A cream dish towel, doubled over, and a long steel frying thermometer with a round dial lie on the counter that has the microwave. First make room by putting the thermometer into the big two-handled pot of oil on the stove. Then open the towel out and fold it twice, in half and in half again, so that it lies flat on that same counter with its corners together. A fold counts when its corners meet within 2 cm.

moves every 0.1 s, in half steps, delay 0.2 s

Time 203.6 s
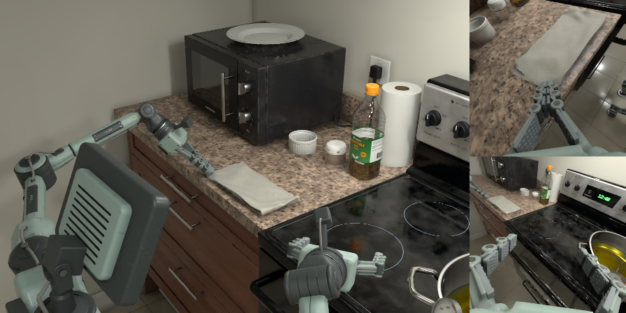C528 R542653450534542584593500463116e515669324 L475698608570570489485500401000e369673559

L517466524474478500500
L522482530467470500500
L523492533467468500500
L523496533467468500500
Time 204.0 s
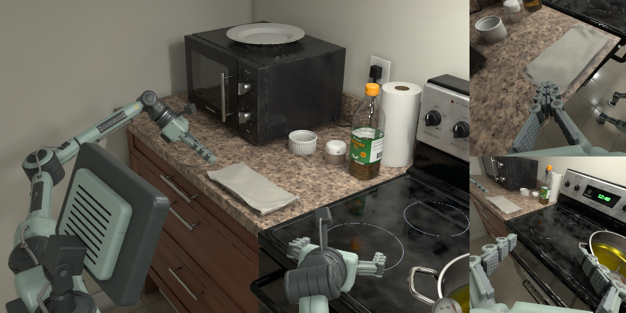C528 R542653450534542584593500463116e515669324 L478690612571569488497486401000e374670560

L523498533464466500500
L524498531464466500500
L524498531467466500500
L521498529470470499500
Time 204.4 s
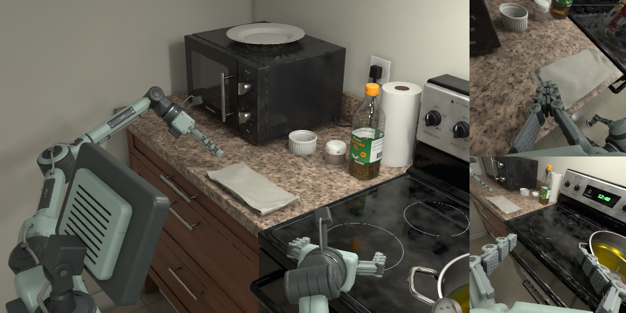C528 R542653450534542584593500463116e515669324 L483690619574566488522460411000e383668562

L518498526474474500500
L514498521479478501500
L511500516484484501500
hold
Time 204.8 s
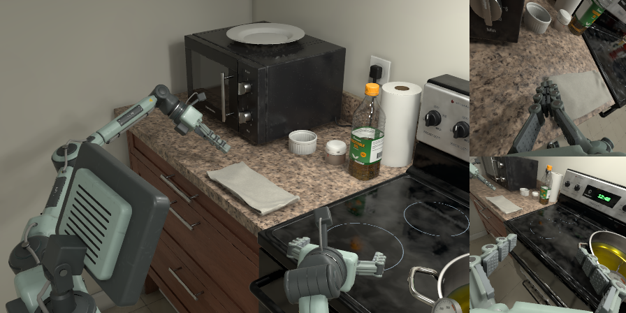C528 R542653450534542584593500463116e515669324 L487689624576564490538443427000e392667563

hold
L500498500
hold
L500500500500500500540
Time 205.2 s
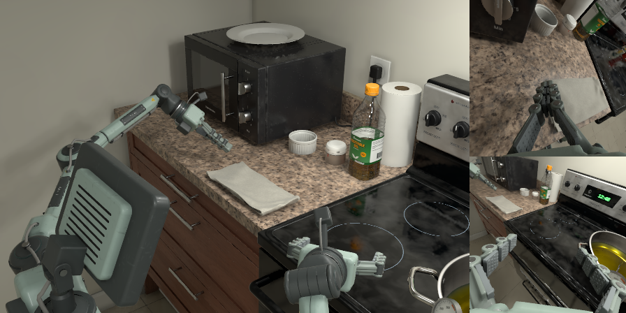C528 R542653450534542584593500463116e516669324 L488689627577564490543438434000e395667563

L500500500500500500540
L500500500500500500540
L500500500500500500540
L500500500500500500538
hold
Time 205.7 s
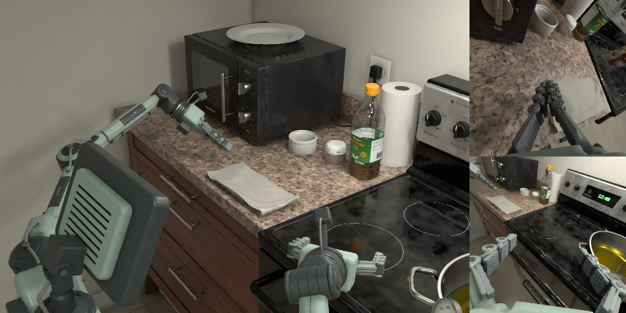C528 R542653450534542584593500463116e516669324 L488689627577564490543438434001e395667563

hold
hold
hold
hold
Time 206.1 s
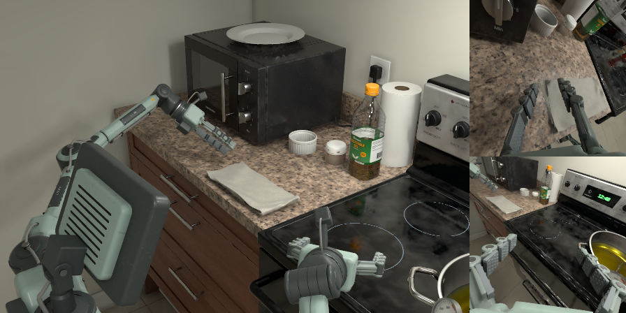C528 R542653450534542584593500463116e515669324 L488689627577564491543438434043e395667563

L508502496508500509486e504480498
Re497494498 L518502494518502519500e512470494
L523500490525502527500e521470496
L525504491528502532500
L526506490530504533500
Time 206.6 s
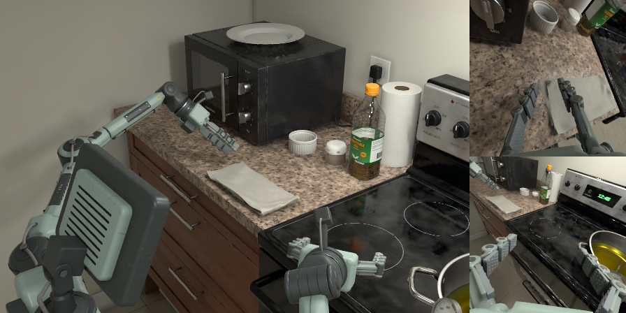C528 R542653450534542584593500463116e515669324 L491689626570572496548449428043e397664562

L528504487531504535500
L527504488531504532500
L526506490528504529500
L519520492518502522500
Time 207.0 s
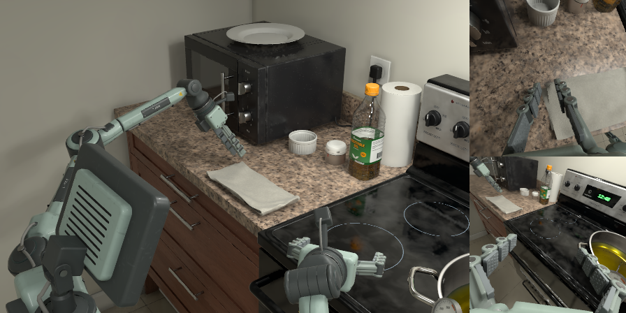C528 R542653450534542584593500463116e515668323 L496690623552585510555477419029e403657560

L515528491511500511500
L506530495506500505500
L504522495
L501512496
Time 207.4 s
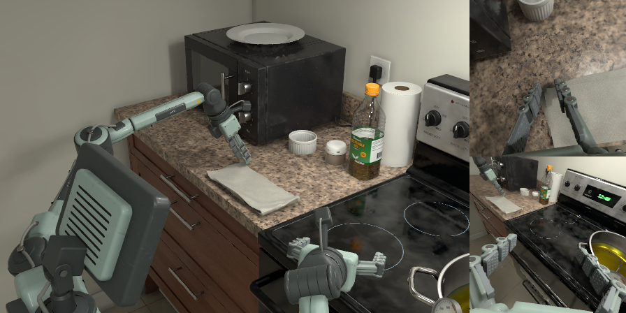C528 R542653450534542584593500463116e515668323 L501695621537590524555500417029e409654558

hold
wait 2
L500500500500500500470
L498498499
hold
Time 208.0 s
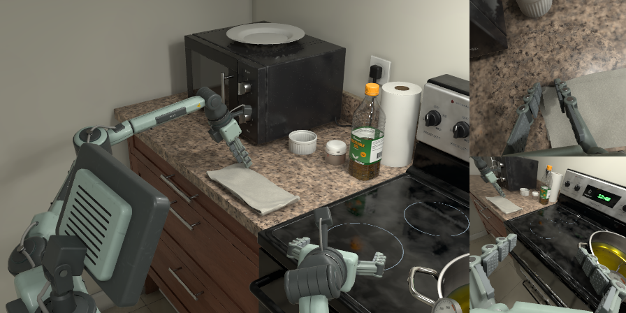C528 R542653450534542584593500463116e515668323 L501697621537590524555500416029e408654559

hold
hold
hold
hold
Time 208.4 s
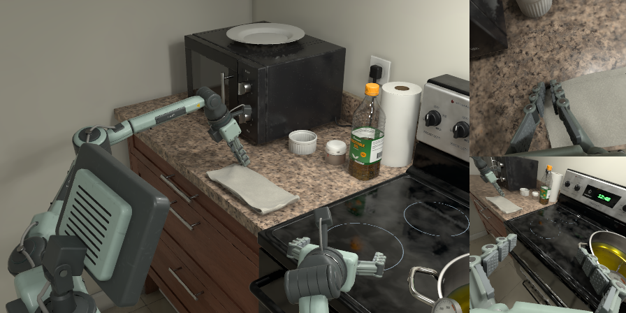C528 R542653450534542584593500463116e515668323 L500697620537590524555500416005e408654559

hold
L499500502495500496500
L498498503492500491500
L496498505485500486500
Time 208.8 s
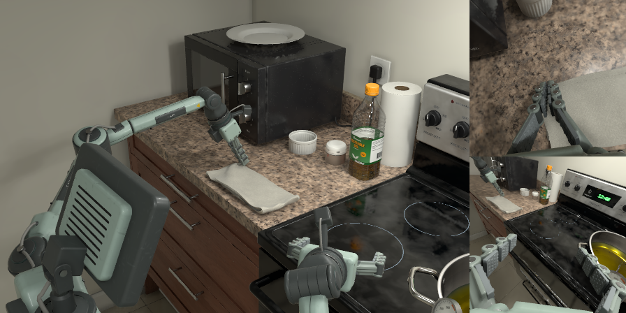C528 R542653450534542584593500463116e515668323 L500697620537590524555500416001e408654559

L495498506482498484500
L494500505480498480500
L494498505478500476500
L492498507477498474500
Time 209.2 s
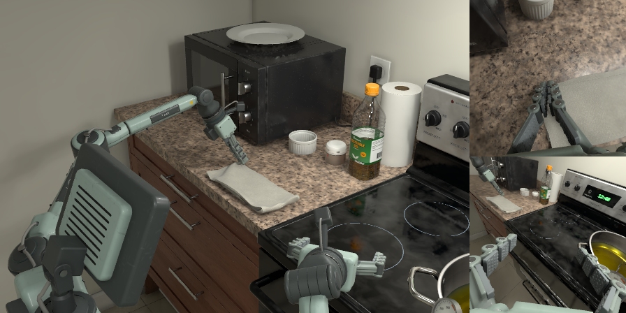C528 R542653450534542584593500463116e515668323 L500696621545588516555487418001e406657560

L494498508476498476500
L494498508477496477500
L492500507478496476500
L494500505478494476500
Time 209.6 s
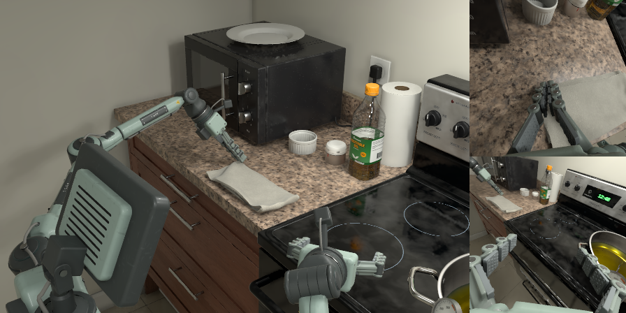C528 R542653450534542584593500463116e515668323 L498696623563578500550459424001e403662561

L495500506480494477500
L495498506483496479500
L494500505485496483500
L495500504487498487500
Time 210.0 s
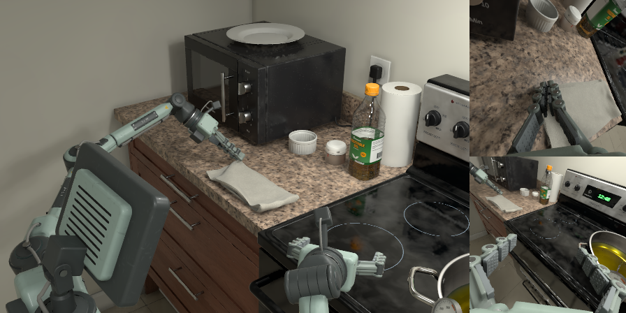C528 R542653450534542584593500463116e515668323 L497696624576565492544440434001e399668563

L499500502492498491500
L500500500496498495500
hold
hold
